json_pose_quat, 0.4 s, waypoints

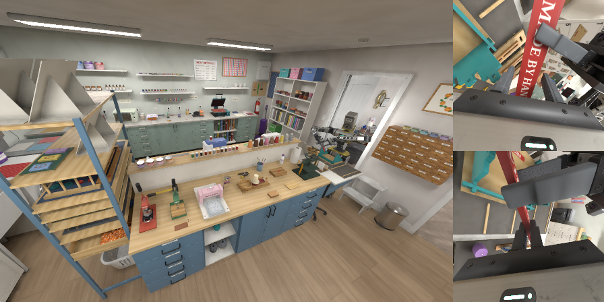R 500 -51 226, -30 64 -71, -30 64 71, 8. L 437 -87 237, 31 -63 -71, 51 -52 68, 56. Base. Camera 2803 784 1199, -50 -71 -49, -84 55 5
{"right": {"position": [0.500, -0.051, 0.226], "rotation": [0.081, 0.202, -0.902, -0.374], "gripper": 0.008}, "left": {"position": [0.437, -0.087, 0.237], "rotation": [0.379, 0.870, 0.312, 0.040], "gripper": 0.056}, "base": [0.000, 0.000, 0.000]}

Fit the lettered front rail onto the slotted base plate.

{"right": {"position": [0.501, -0.051, 0.227], "gripper": 0.000}, "left": {"position": [0.425, -0.027, 0.285]}}
